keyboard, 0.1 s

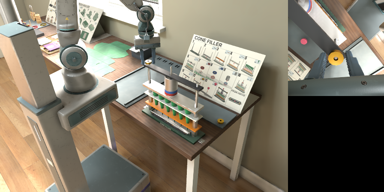R -18 541 1035, 0 100 0, -99 0 -11, 38. Base. Camera 832, -4 58 81, 100 7 0

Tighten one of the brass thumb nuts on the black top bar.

> q11
